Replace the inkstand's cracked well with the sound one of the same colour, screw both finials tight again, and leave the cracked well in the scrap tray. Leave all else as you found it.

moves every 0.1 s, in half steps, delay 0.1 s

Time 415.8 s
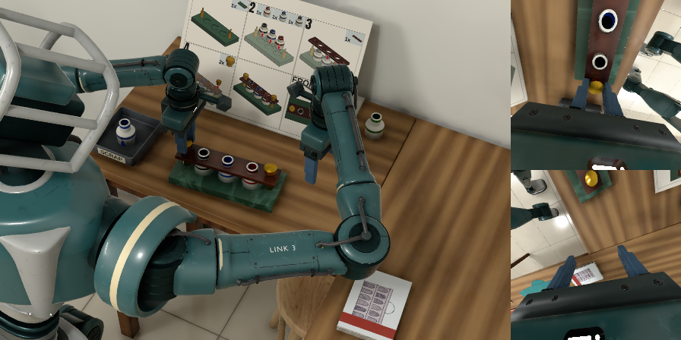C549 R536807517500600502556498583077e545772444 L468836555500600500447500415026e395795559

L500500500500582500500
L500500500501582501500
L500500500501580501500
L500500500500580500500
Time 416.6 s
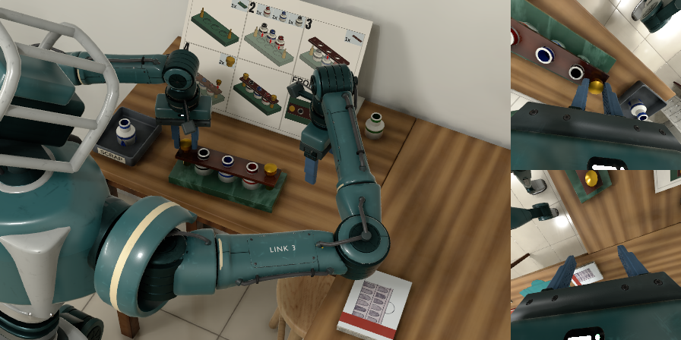C549 R536807517500600502556498583077e545772444 L468836555500600501402500519026e394790561

L500500500500582500500
L500500500500582500500
L500500500499580501500
L500500500499580501500
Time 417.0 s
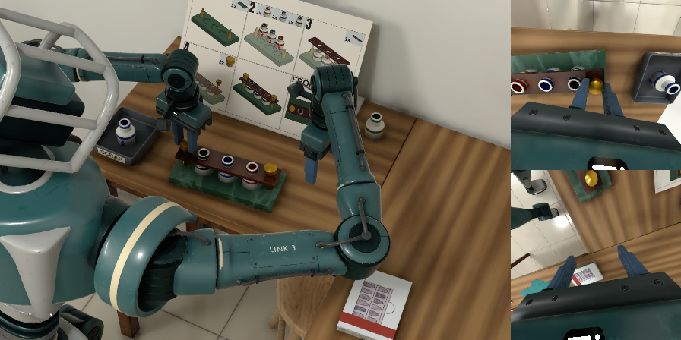C549 R536807517500600502556498583077e545772444 L469836555500600500429500571026e394787562

L500500500500582500500
L500500500500568500500
L500500500500538500500
hold
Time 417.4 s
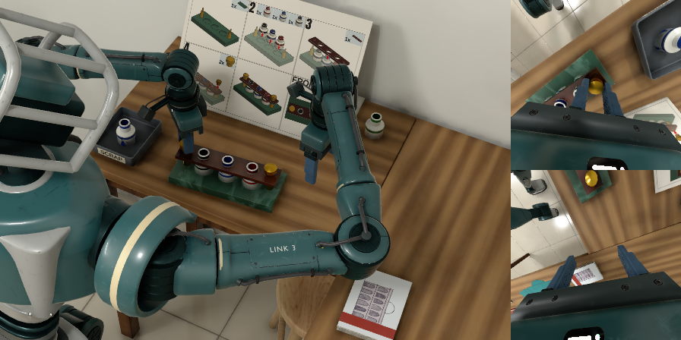C549 R536807517500600502556498583077e545772444 L469836555500600500469500595026e394786563

hold
L500500500500500500514
hold
hold
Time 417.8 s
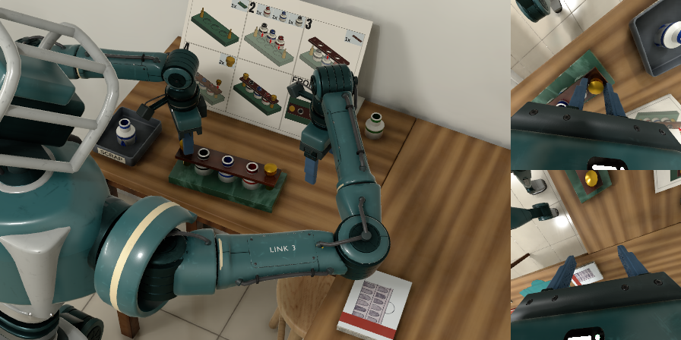C549 R536807517500600502556498583077e545772444 L469836555500600500470500595040e394786563

hold
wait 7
L500500500500490500500
L500500500500466500500
L500500500500446500500
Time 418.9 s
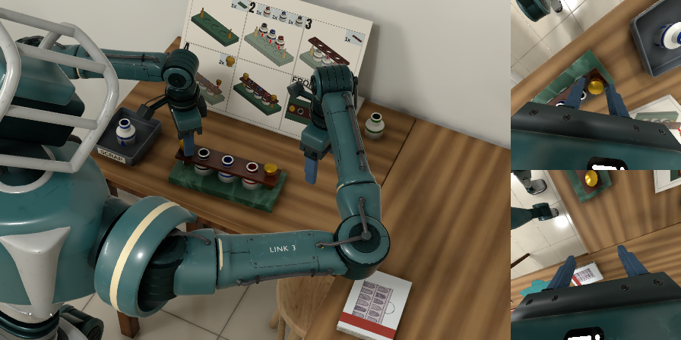C549 R536807517500600502556498583077e545772444 L469836555500600500464500593040e394786562

L500500500500438500500
L500500500500438500500
L500500500500438500500
L500500500500438500500
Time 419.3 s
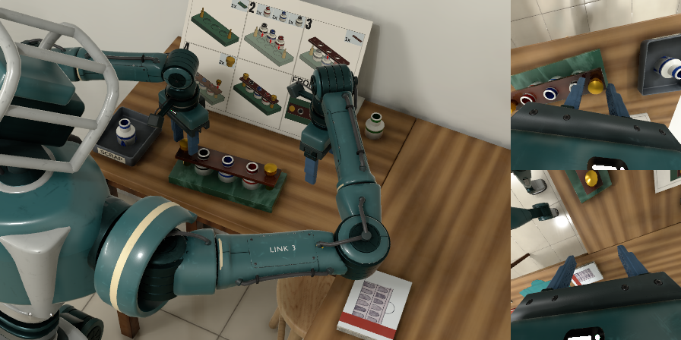C549 R536807517500600502556498583077e545772444 L469836555500600500427500568040e394788562

L501500499500438500500
L501500499500438500500
L500500500500438500500
L499500501500438500500
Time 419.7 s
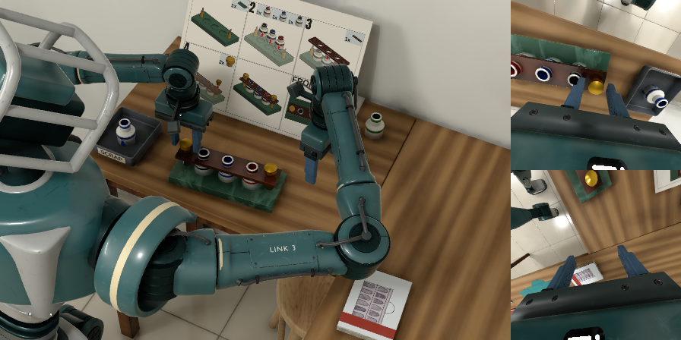C549 R536807517500600502556498583077e545772444 L469836555500600500404500528040e394791561

L500500500500438500500
L501500501501438501500
L501500501501438501500
L500500500500438500500
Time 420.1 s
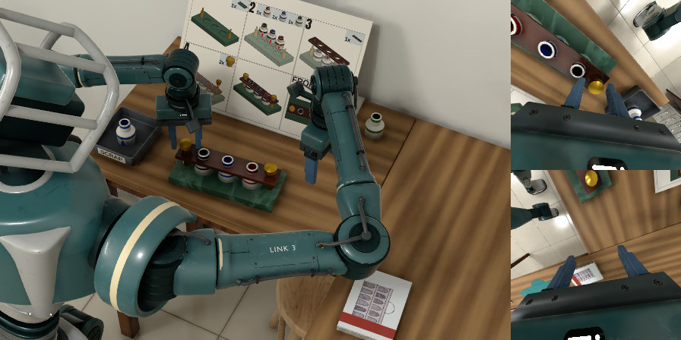C549 R536807517500600502556498583077e545772444 L468835555500600500402500482040e395793560

L499500499500438500500
L499500499500438500500
L499500499500438500500
L500500500500438500500
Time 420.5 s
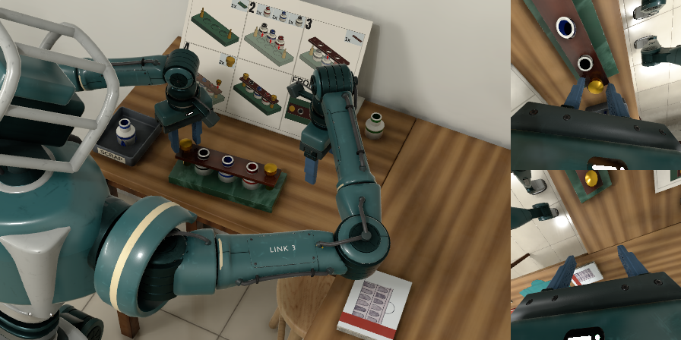C549 R536807517500600502556498583077e545772444 L468836555500600500420500440040e395796559

L500500500500438500500
L500500500500438500500
L500500500500438500500
L500500500500438500500
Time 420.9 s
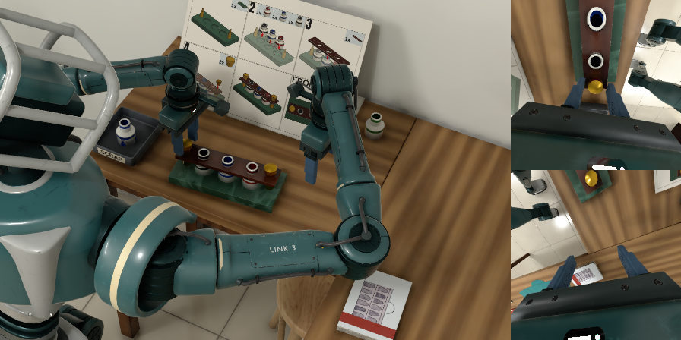C549 R536807517500600502556498583077e545772444 L468836555500600500456500410040e395798557

L500502500500438500500
L501502499500438500500
L501500499500438500500
L500500500500436500500
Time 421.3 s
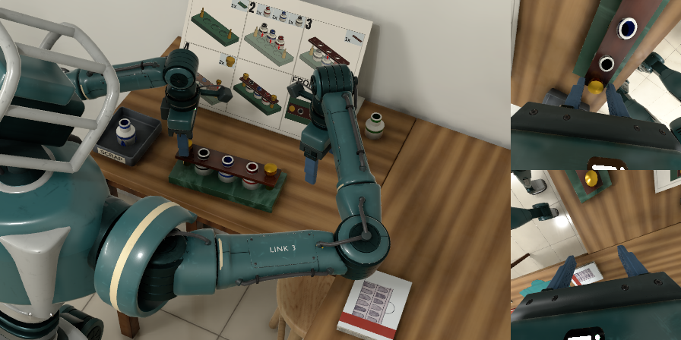C549 R536807517500600502556498583077e545772444 L468836555500600500500500400040e396801556

L499500501500446500500
L500500500500472500500
L500500500500492500500
hold
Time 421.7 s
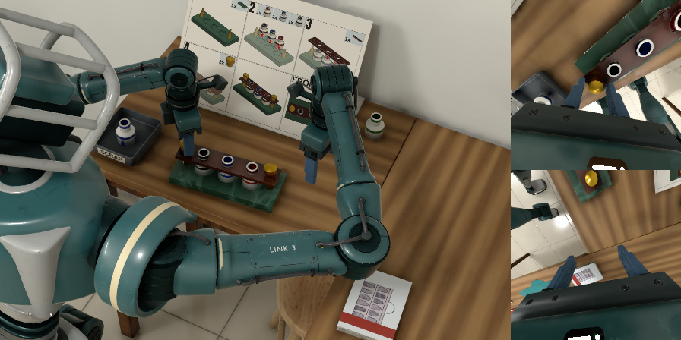C549 R536807517500600502556498583077e545772444 L468836555500600500531500405040e396803554

hold
hold
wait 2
L500500500500500500497
hold
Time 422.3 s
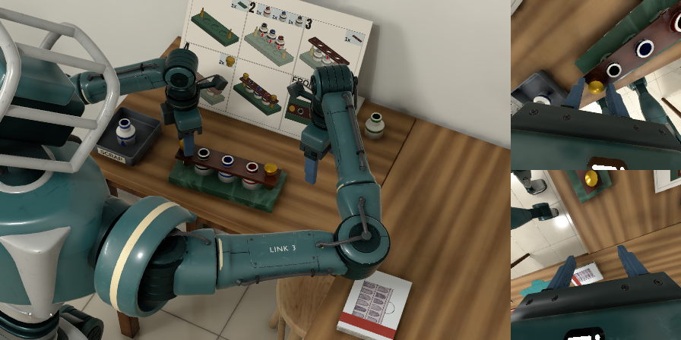C549 R536807517500600502556498583077e545772444 L468836555500600500531500405037e396803554

L500500500500500500497
hold
L500500500500500500497
hold
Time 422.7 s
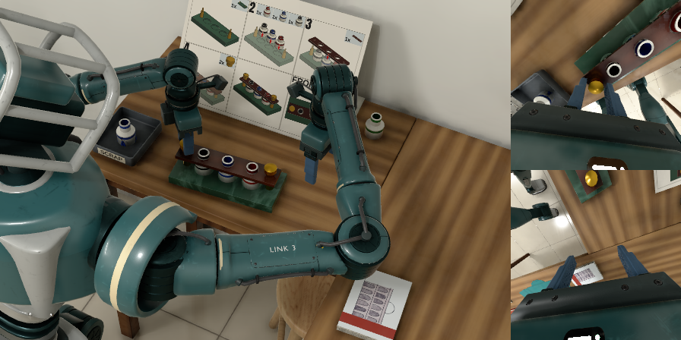C549 R536807517500600502556498583077e545772444 L468836555500600500531500405031e396803554

L500500500500500500497
hold
L500500500500500500497
hold
